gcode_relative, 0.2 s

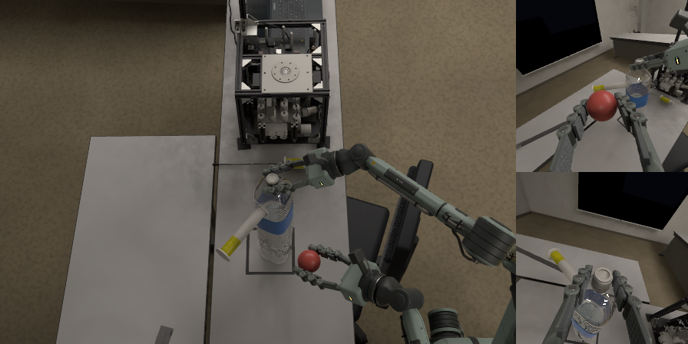R 718 -376 451, 89 1 -45, 1 -100 0, 39. L 627 -140 508, 76 -49 -42, -54 -84 0, 49. Camera 675 379 1854, 5 -49 -87, -100 -2 -4

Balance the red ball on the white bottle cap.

T1 G91 G1 X0.2 Y-0.5 Z0.0 A0.0 B0.0 C0.0 S58.0
T2 G91 G1 X0.0 Y0.0 Z0.0 A0.0 B0.0 C0.0 S39.9
